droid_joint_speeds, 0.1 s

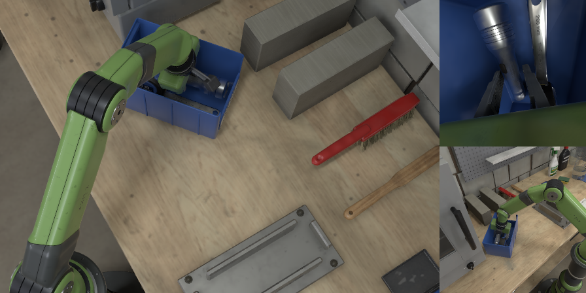R joints -33 41 92 -7 39 73, 428 283 24, 20 16 -97, -76 -60 -25, 38. Camera 116 -261 1183, 23 30 -93, 85 -52 5

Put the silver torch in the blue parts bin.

[0.00, -0.29, -0.20, -0.18, 0.57, -0.12, 0.63]
